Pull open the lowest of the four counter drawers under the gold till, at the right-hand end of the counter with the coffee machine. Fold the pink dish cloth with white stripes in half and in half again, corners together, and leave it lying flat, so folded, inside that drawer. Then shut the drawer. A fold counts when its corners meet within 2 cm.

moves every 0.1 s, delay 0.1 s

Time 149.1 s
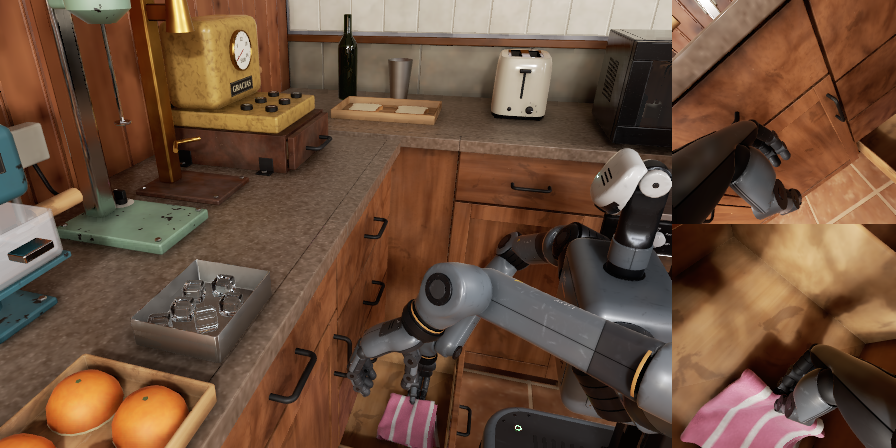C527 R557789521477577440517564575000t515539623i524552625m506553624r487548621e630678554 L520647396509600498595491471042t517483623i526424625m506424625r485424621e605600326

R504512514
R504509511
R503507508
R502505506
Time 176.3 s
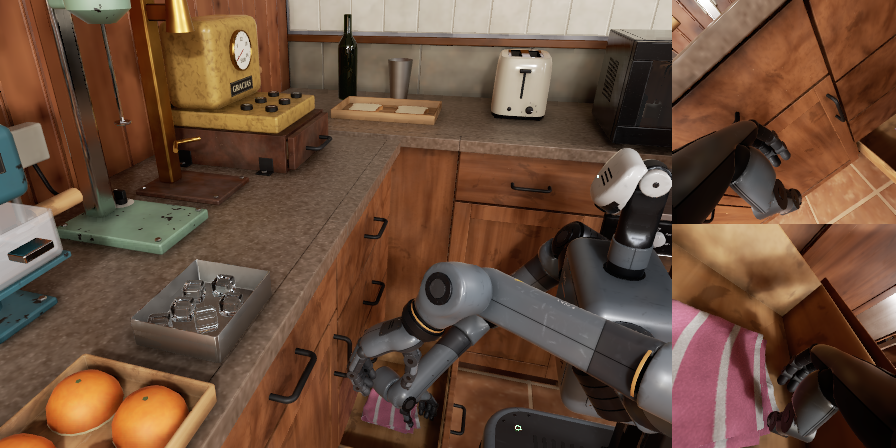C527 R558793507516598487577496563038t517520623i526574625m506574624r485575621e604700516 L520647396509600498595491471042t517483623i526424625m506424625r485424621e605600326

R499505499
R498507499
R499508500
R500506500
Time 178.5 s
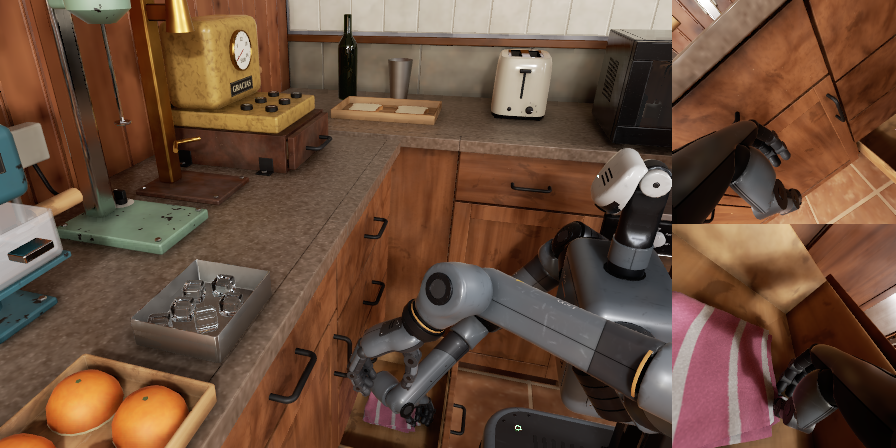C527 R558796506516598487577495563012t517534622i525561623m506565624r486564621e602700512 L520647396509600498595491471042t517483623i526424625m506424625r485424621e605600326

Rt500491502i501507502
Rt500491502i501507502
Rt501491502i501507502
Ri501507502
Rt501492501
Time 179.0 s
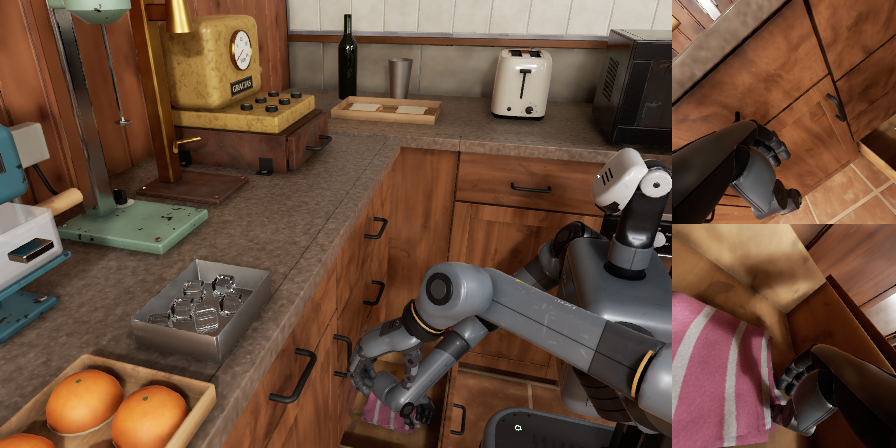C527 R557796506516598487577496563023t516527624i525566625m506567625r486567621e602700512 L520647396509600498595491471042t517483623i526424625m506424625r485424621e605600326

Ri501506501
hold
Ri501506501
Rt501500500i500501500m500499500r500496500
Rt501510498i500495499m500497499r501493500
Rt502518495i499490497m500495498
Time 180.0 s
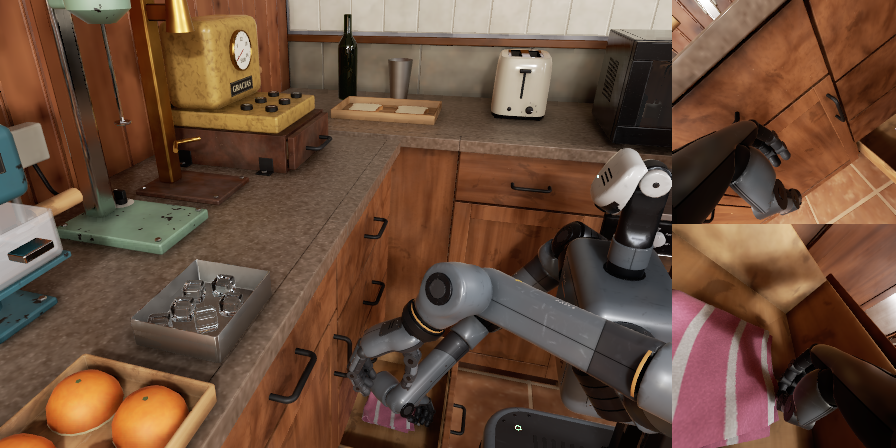C527 R558796506516598487577495563000t518549616i524556621m506557621r486560621e602700512 L520647396509600498595491471042t517483623i526424625m506424625r485424621e604600326

Ri499490497r500497500
Rt502508497i499490497m500497500r500497500
Rt502505499i499491498m500498500r500497500
Rt501500501i500494499m500499501r500497500
Rt501497502i500497500m500500501r500497500
Rt501495503i500498500m500501501
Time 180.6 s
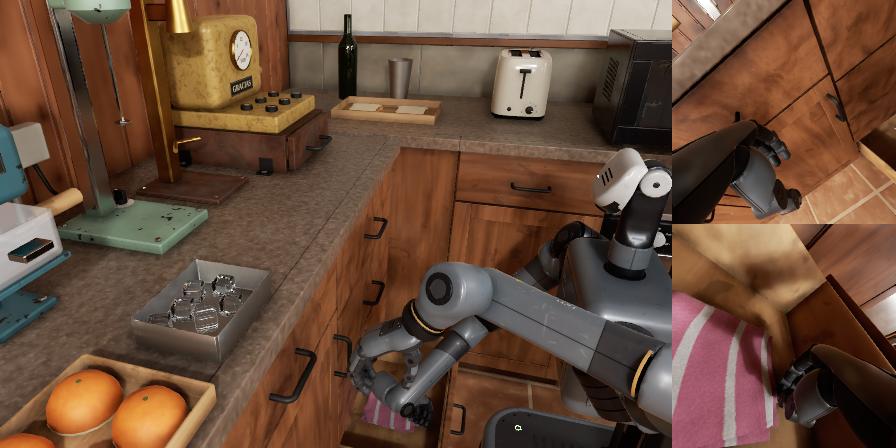C527 R558796506516598487577495563000t517547619i524556623m506555623r487555621e602700512 L520647396509600498595491471042t517483623i526424625m506424625r485424621e605600326

Rt500494503i500499500r500498500
Rt500494503i500500501m500501501
Rt500495502
Ri500501501r500499500
Rr500498500
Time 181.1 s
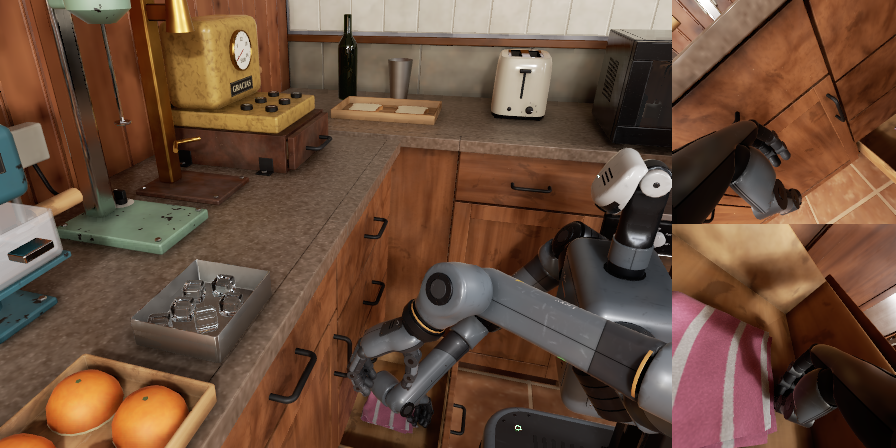C527 R558796506516598487577495563000t517539623i524555624m506557624r487552621e602700512 L520647396509600498595491471042t517483623i526424625m506424625r485424621e605600326

hold
Rt500499500
hold
R500502499t500498500
R500500499
R501498499
R501497500i500501500
R500496500t500498500i500503500m500502500r500504500
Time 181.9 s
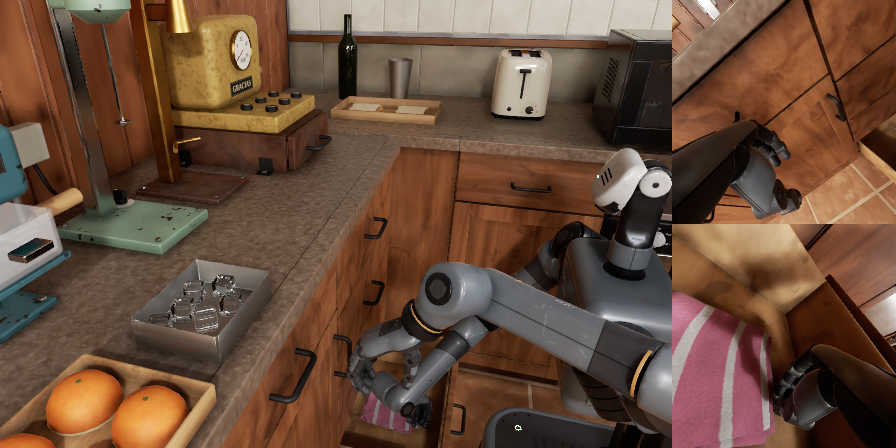C527 R558795506516598487577496563003t517537623i524556624m506557624r487551621e603700513 L520647396509600498595491471042t517483623i526424625m506424625r485424621e605600326

R500497500t500497501i500504501m500503501r499508500
R500497500t500493501i501508501m500508501r499513500
R500497501t500496500i500504500m500504500r499508500
R501497501499499500500t500493500i501507500m500507500r499508500
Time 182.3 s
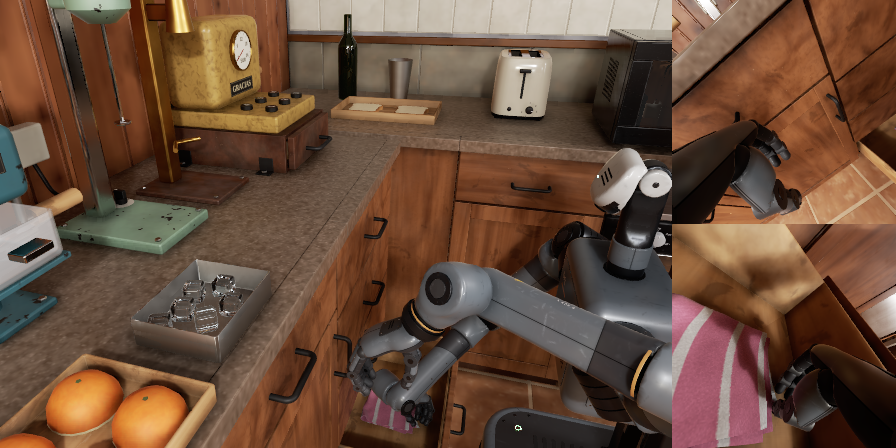C527 R558794506516598487577496563015t517531623i525562625m506563625r486562621e603700514 L520647396509600498595491471042t517483623i526424625m506424625r485424621e604600326

R501495501499497501500t500498500i500502500m500501500r500502500
R503491503498492502500t500494500i501506500m500506500r499506500
R505489505497488503500t500497500i500502500m500502500r500503500
R505489504497488504500t500494500i501506500m500506500r499506500
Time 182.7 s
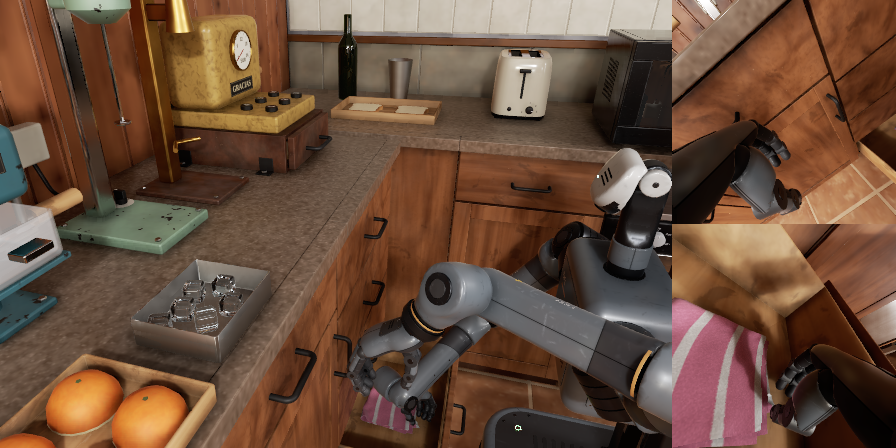C527 R559791507515598486572499570024t517527623i525567625m506567625r486567621e608700521 L520647396509600498595491471042t517483623i526424625m506424625r485424621e604600326

R504492503497491503500
R502496501
hold
R500500500
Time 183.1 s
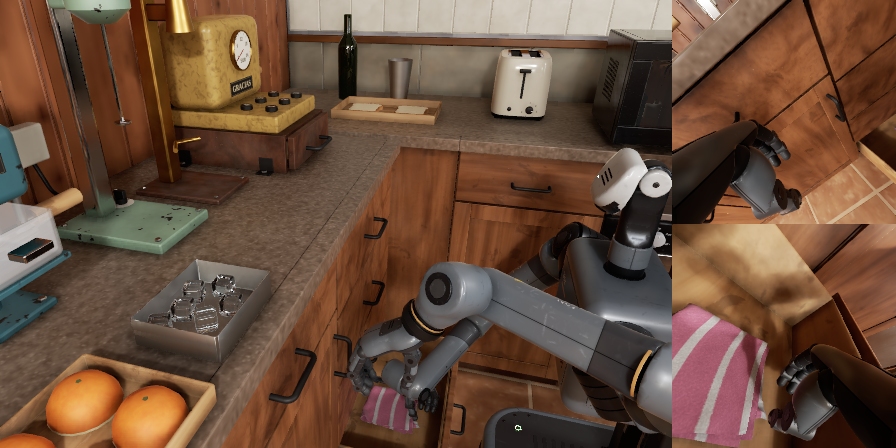C527 R560788508514598484564504577033t516522623i526572625m506572625r485572621e611699525 L520647396509600498595491471042t517483623i526424625m506424625r485424621e604600326

hold
R500500500500499500500
R500500497498498501500
R500501494495497502500
R499502491492496504500
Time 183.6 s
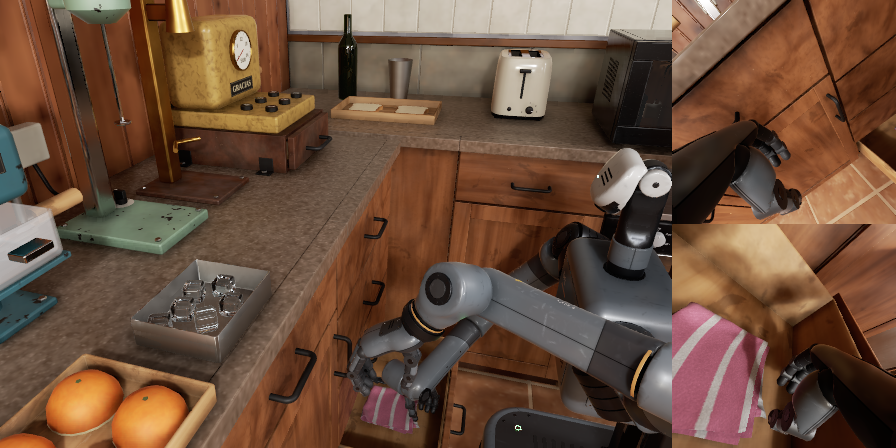C527 R560788507513597482562506578033t516522623i526572625m506572625r485572621e612699526 L520647396509600498595491471042t517483623i526424625m506424625r485424621e605600326

R498502488490494505500
R498502487489493506500e508498510
R499502487489494506500
R499501490491495504500
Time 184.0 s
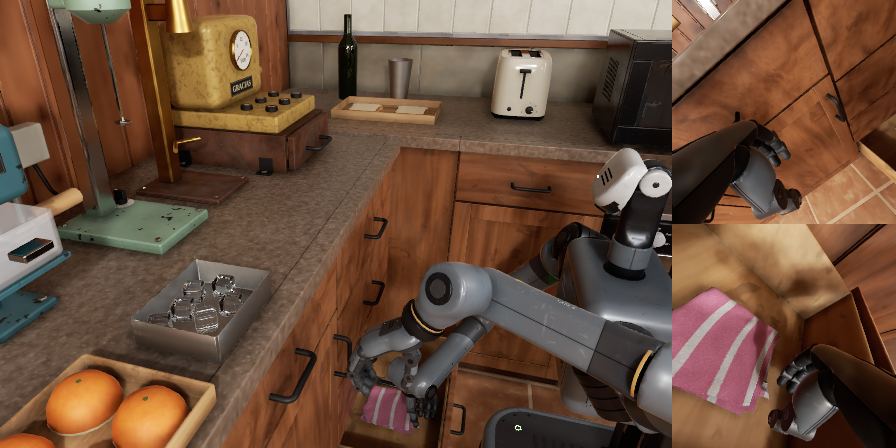C527 R559789501508595469554522581033t516522623i526572625m506572625r485572621e616699529 L520647396509600498595491471042t517483623i526424625m506424625r485424621e605600326

R499501493495497502500
R500500496497499501500
hold
R500500501
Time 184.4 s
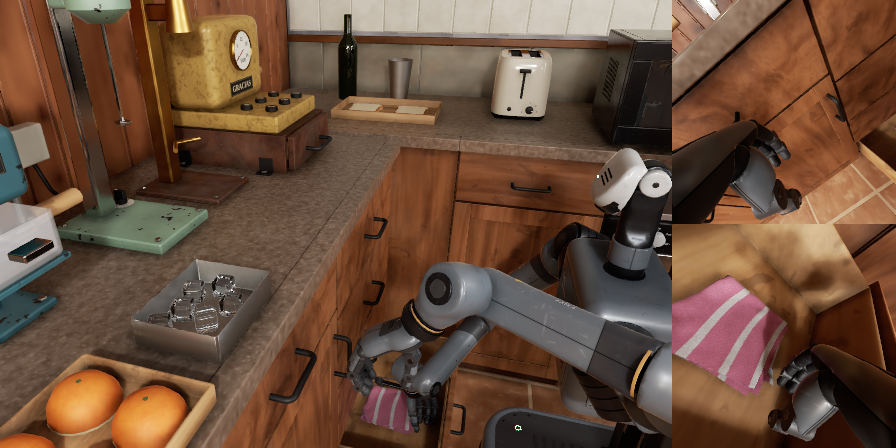C527 R559789498506592462550530581033t516522623i526572625m506572625r485572621e617699530 L520647396509600498595491471042t517483623i526424625m506424625r485424621e604600326

hold
R500501500
R500503500
R499507500
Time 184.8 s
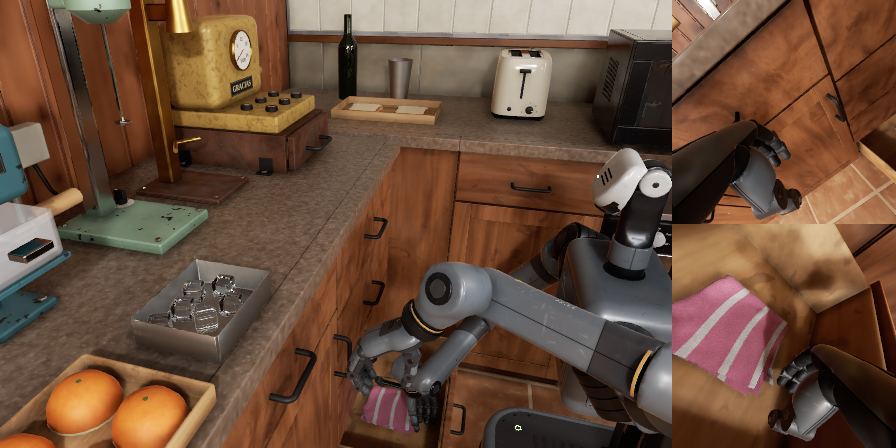C527 R559790499506592462550530581033t516522623i526572625m506572625r485572621e617699530 L520647396509600498595491471042t517483623i526424625m506424625r485424621e604600326

R499509500
R499509501
R500507501
R500505500
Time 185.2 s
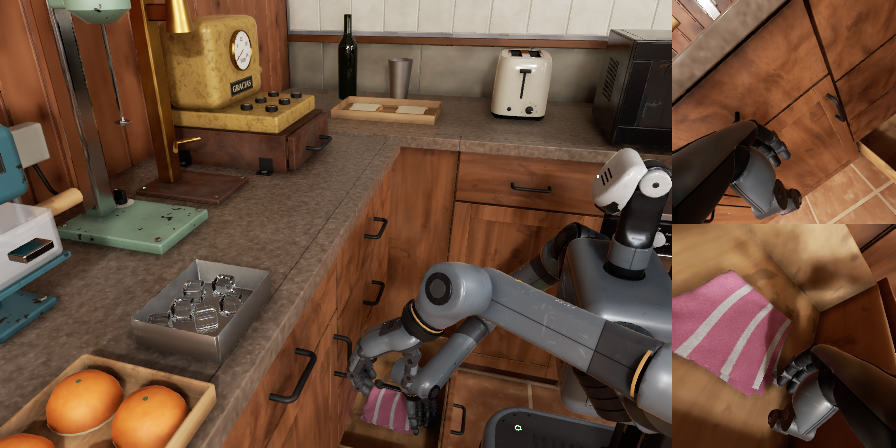C527 R559793499506592462550530581033t516522623i526572625m506572625r485572621e616700528 L520647396509600498595491471042t517483623i526424625m506424625r485424621e605600326

hold
hold
R499501498
R498501496
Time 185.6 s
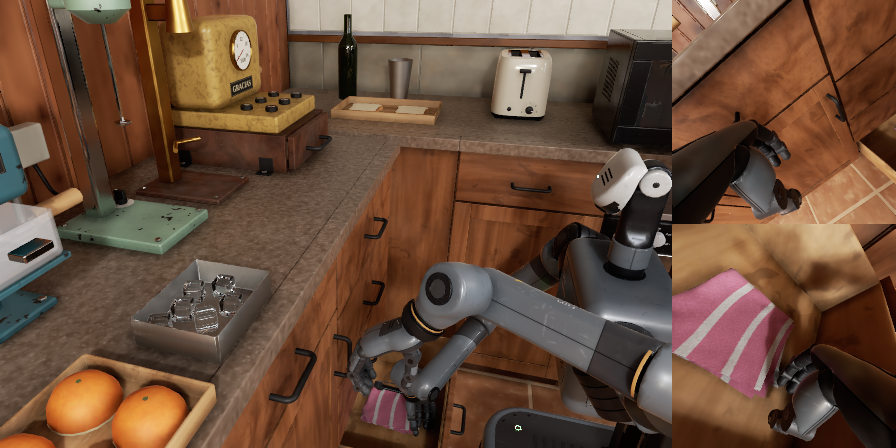C527 R558794499506592462550530581033t516522623i526571625m506572625r485572621e616700528 L520647396509600498595491471042t517483623i526424625m506424625r485424621e604600326

R497501494
R496501493i500502500
R494501493
R493501494
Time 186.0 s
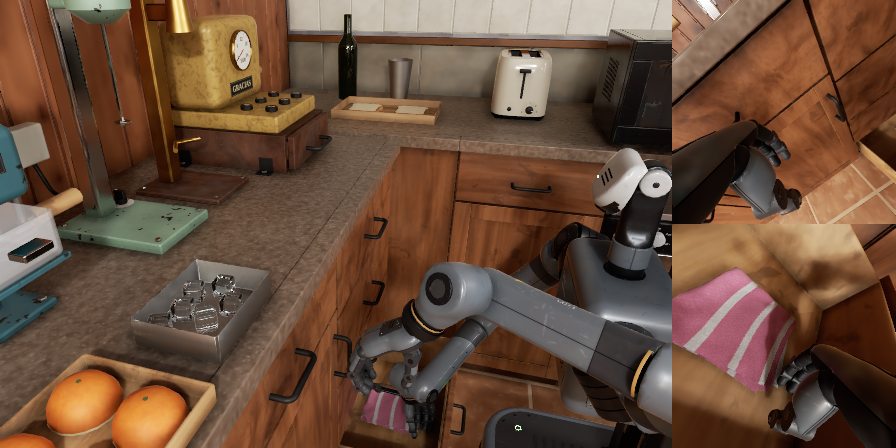C527 R557794496506592462550530581033t516522623i526572624m506572625r485572621e614700525 L520647396509600498595491471042t517483623i526424625m506424625r485424621e605600326

R492501497
R492501499
R492501499
R494501499
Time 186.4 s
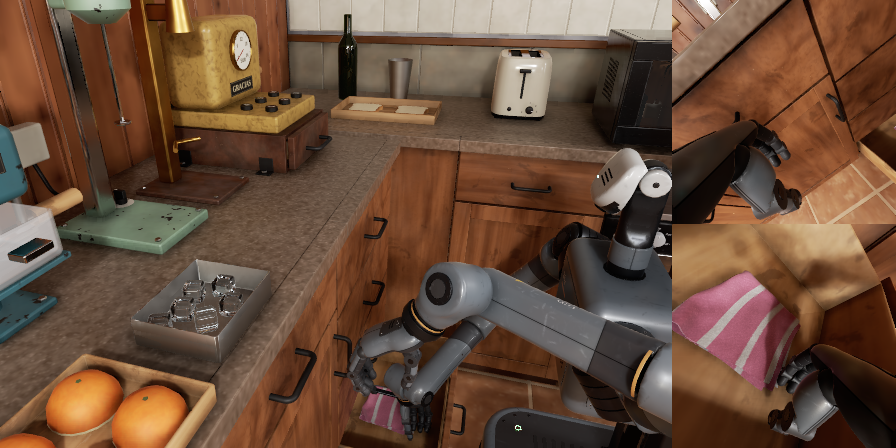C527 R553794495506592462550530581033t516522623i526572624m506572625r485572621e611700523 L520647396509600498595491471042t517483623i526424625m506424625r485424621e605600326

R497501499
Ri500502501
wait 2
R500500500
R500497500
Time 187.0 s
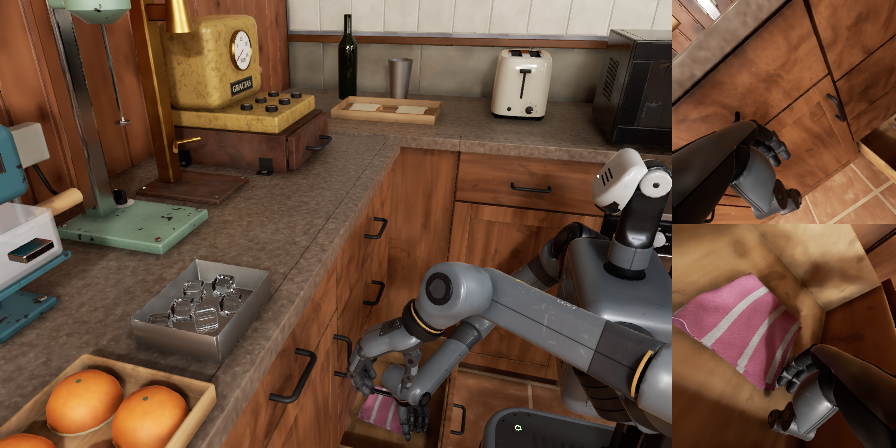C527 R552794495506592462550530581033t516522623i526572625m506572625r485572621e611700523 L520647396509600498595491471042t517483623i526424625m506424625r485424621e605600326

R502493500
R504490501i500500499
R507488501i500499499
R509487501i500499500e508496513
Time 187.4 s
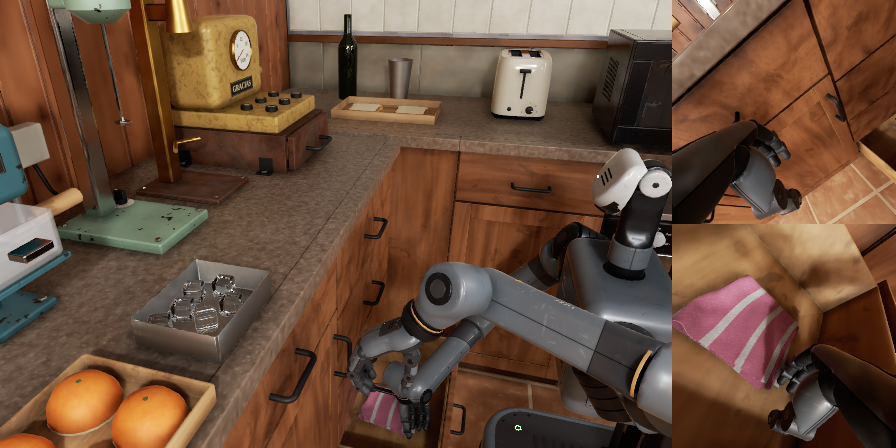C527 R554791495506592462550530581034t516522623i526573625m506572625r485572621e613700526 L520647396509600498595491471042t517483623i526424625m506424625r485424621e604600326

R509489501
R507492500
R503496500
hold
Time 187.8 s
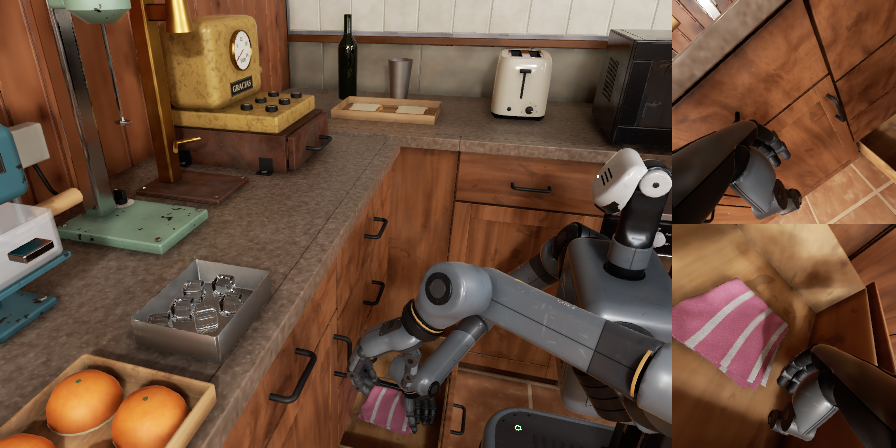C527 R557786496506592462550530581034t516522623i526572625m506572625r485572621e616699529 L520647396509600498595491470042t517483623i526424625m506424625r485424621e604600326

R500500500
hold
hold
R496501499
R491502498
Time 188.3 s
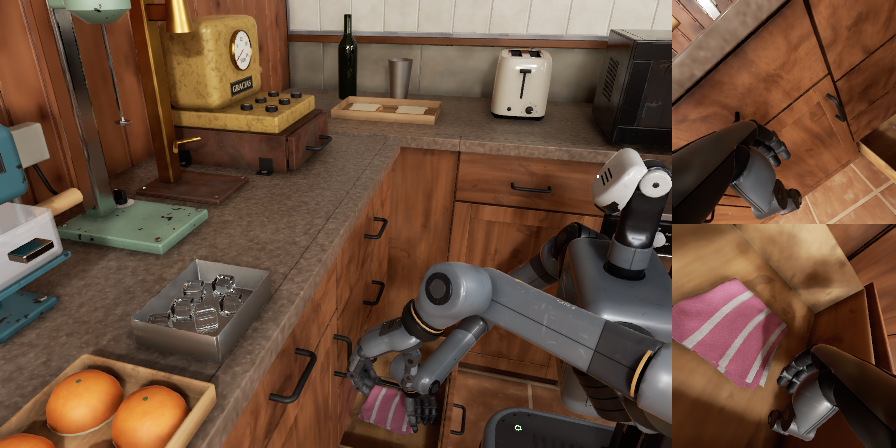C527 R556786495506592462550530581034t516522623i526572625m506572625r485572621e615699529 L520647396509600498595491471042t517483623i526424625m506424625r485424621e604600326

R486503497
R483503496
R482504497
R483506497
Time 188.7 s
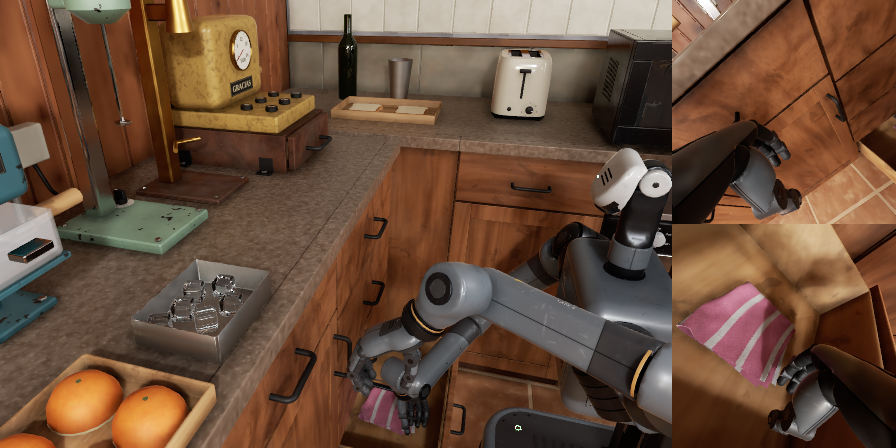C527 R549788494506592462550530581034t516522623i526572625m506572625r485572621e609699524 L520647396509600498595491471042t517483623i526424625m506424625r485424621e605600326

R488508498
R494510500
R497510501
R498509500
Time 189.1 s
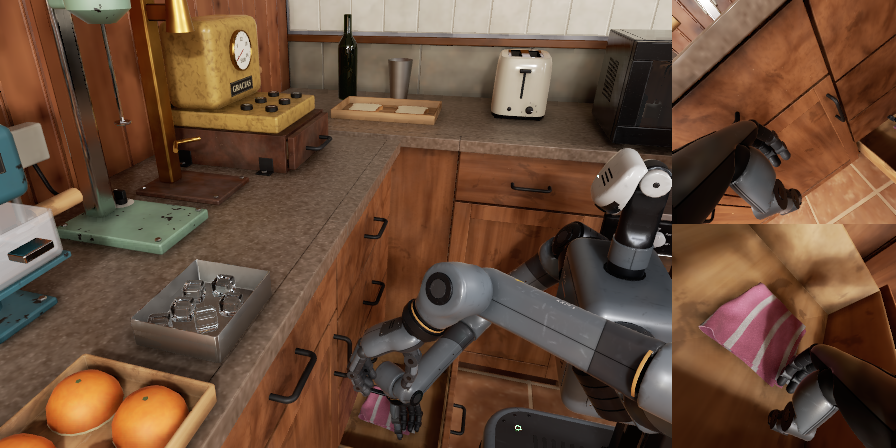C527 R546792494504592462550531581034t516522623i526572625m506572625r485572621e606699520 L520647396509600498595491470042t517483623i526424625m506424625r485424621e605600326

R499508501
R500505501
R500503500
hold
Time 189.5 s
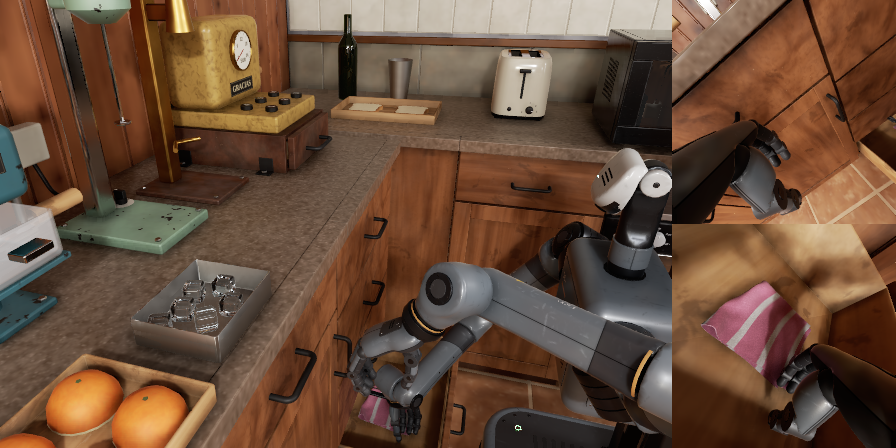C527 R546794494504593462549531581033t516522623i526570624m506572625r485572621e606699519 L520647396509600498595491471042t517483623i526424625m506424625r485424621e605600326

hold
Ri500503500
R500500500500500499500
hold
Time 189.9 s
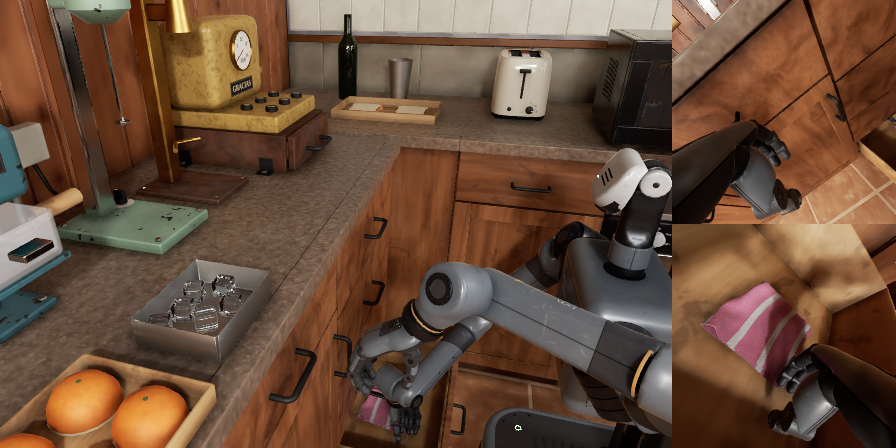C527 R545794494502593463549531581033t516522623i526571624m506572625r485572621e607699520 L520647396509600498595491471042t517483623i526424625m506424625r485424621e605600326

hold
Ri500503501
hold
Ri500503501 L500500500
R501501500500500500500i500503501
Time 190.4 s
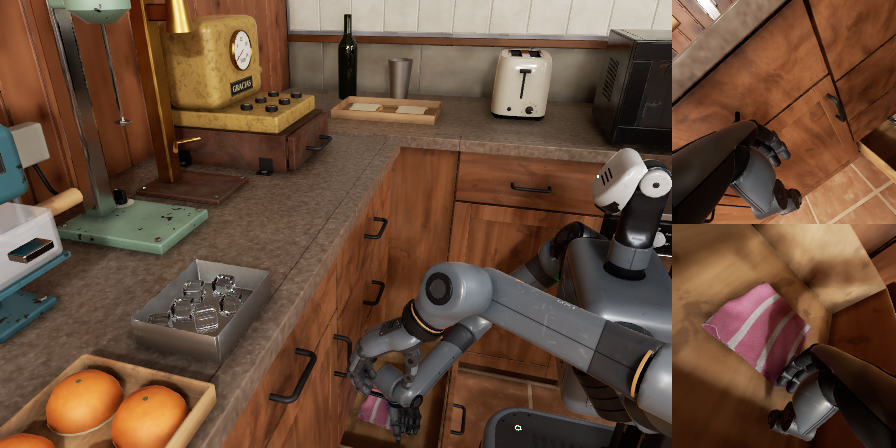C527 R545794494503593463549531582033t516522623i526571625m506572625r485572621e606699519 L520647396509600498595491471042t517483623i526424625m506424625r485424621e605600326

hold
R502502500501500500500i500504500
R503503499
R504503499500500501500
R505502499500500501500
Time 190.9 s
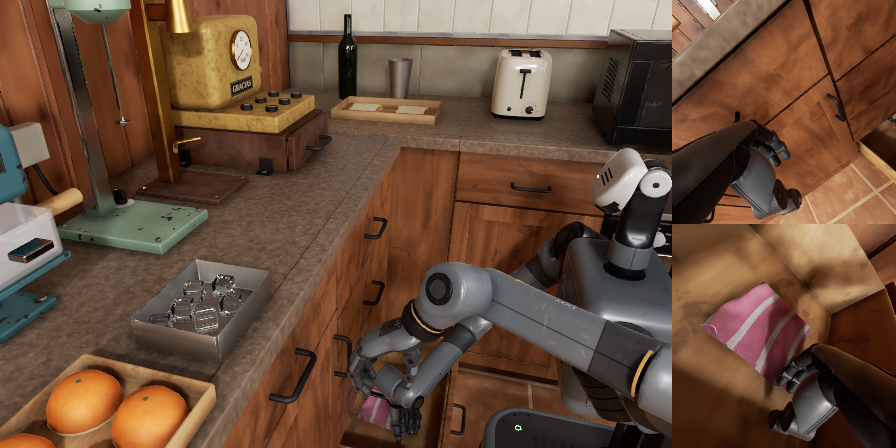C527 R546794494503593464549530582033t516522623i526571624m506572625r485572621e607700520 L520647396509600498595491471042t517483623i526424625m506424625r485424621e605600326

R508502500i500505501
R510502499500501501500
R511502499
R510503499500500500500
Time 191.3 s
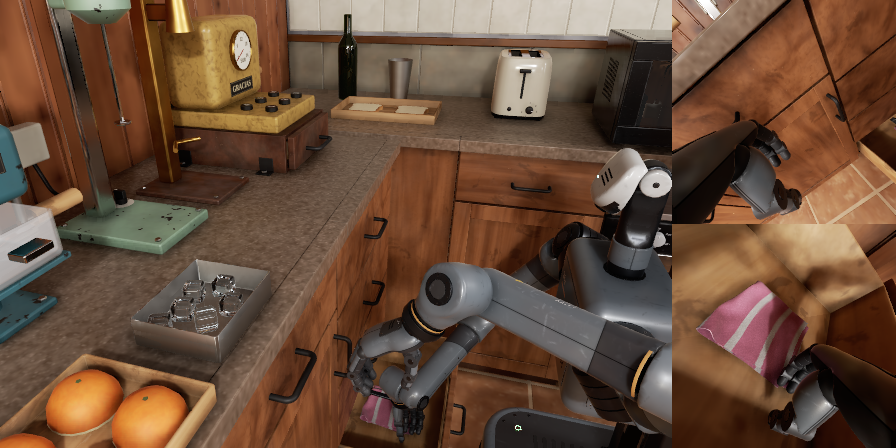C527 R549794494501594465549530582033t516522623i526572624m506572625r485572621e610700522 L520647396509600498595491471042t517483623i526424625m506424625r485424621e605600326

R508503500
R506503500
hold
R503502499i501506501
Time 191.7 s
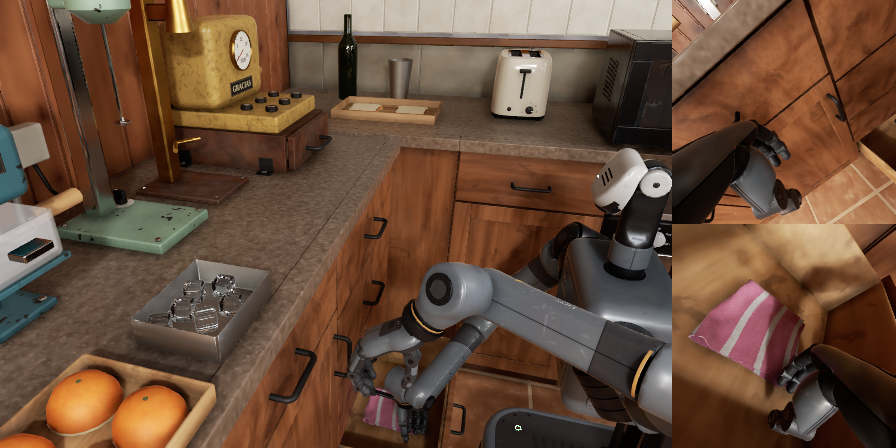C527 R551794494501594465549530582033t516522623i526571624m506572625r485572621e612701522 L520647396509600498595491471042t517483623i526424625m506424625r485424621e605600326

hold
hold
hold
R501500500
R502498500
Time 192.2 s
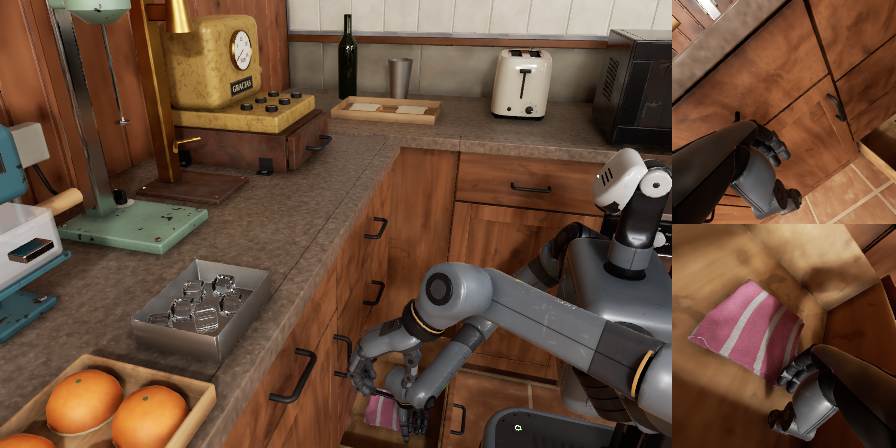C527 R551794494501594465549530582033t516522623i526572625m506572625r485572621e612701523 L520647396509600498595491471042t517483623i526424625m506424625r485424621e605600326

R503494500
R504490499
R506487499500500501500i500498500
R510487498i500496499
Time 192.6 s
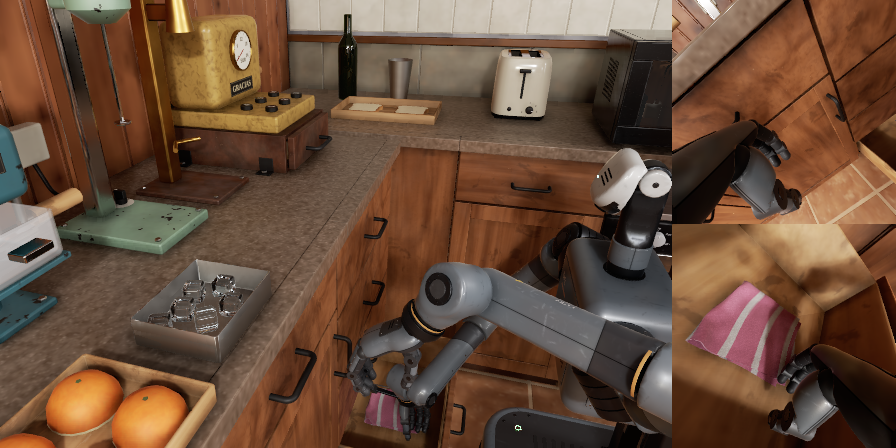C527 R553790494501594465549530582036t516522623i526576625m506572625r485572621e614701525 L520647396509600498595491471042t517483623i526424625m506424625r485424621e605600326

R509489499i500496499
R506492499
R504496500i500499500
hold
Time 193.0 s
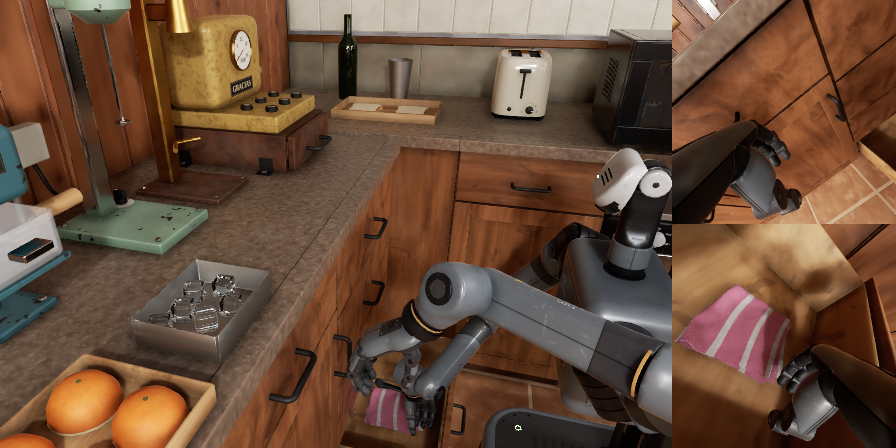C527 R556786493501594465549530582034t516522623i526572624m506572625r485572621e618700528 L520647396509600498595491471042t517483623i526424625m506424625r485424621e605600326

hold
hold
R497498509500499503500e502495508
R495498520500498506500e507492516
